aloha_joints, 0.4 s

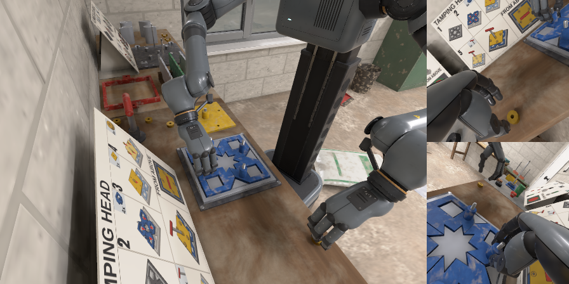R joints 62 29 -73 72 96 -38 -32, 612 56 827, -2 12 -99, 28 95 11, 11, tips 17 33 122, 25 64 125, 6 57 124, -13 56 121. L joints -1 55 -8 107 55 -56 -2, 538 379 851, 0 0 -100, -94 34 0, 39, tips 16 -19 124, 26 -74 124, 6 -74 125, -15 -74 121. Torso joints 676. Camera 906 402 1324, -51 -55 -66, -75 66 2
[-0.020, 0.952, -0.138, 1.873, 0.956, -0.972, -0.033, 0.40, 0.016, -0.019, 0.124, 0.026, -0.074, 0.124, 0.006, -0.074, 0.125, -0.015, -0.074, 0.121, 1.091, 0.513, -1.278, 1.264, 1.680, -0.669, -0.562, 0.12, 0.017, 0.033, 0.122, 0.025, 0.064, 0.125, 0.006, 0.057, 0.124, -0.013, 0.056, 0.121, 0.676]

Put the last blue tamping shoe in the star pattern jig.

[-0.020, 0.952, -0.138, 1.874, 0.956, -0.972, -0.033, 0.40, 0.017, -0.019, 0.124, 0.026, -0.074, 0.124, 0.006, -0.075, 0.124, -0.015, -0.075, 0.121, 1.091, 0.514, -1.276, 1.266, 1.681, -0.671, -0.562, 0.15, 0.017, 0.030, 0.123, 0.025, 0.066, 0.125, 0.006, 0.059, 0.124, -0.013, 0.058, 0.121, 0.676]
